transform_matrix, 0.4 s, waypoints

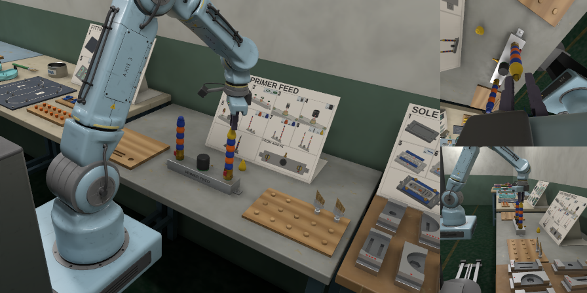R 506 -95 226, 0 0 -100, -77 -64 0, 18. Base. Camera -341 -562 662, 76 45 -47, 54 -84 7
matrix: 0.639 -0.769 0.000 0.506 -0.769 -0.639 -0.002 -0.095 0.002 0.001 -1.000 0.226; gripper: 0.018
base: 0.000 0.000 0.000

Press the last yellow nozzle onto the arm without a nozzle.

matrix: 0.639 -0.769 0.000 0.535 -0.769 -0.639 -0.001 -0.092 0.001 0.001 -1.000 0.249
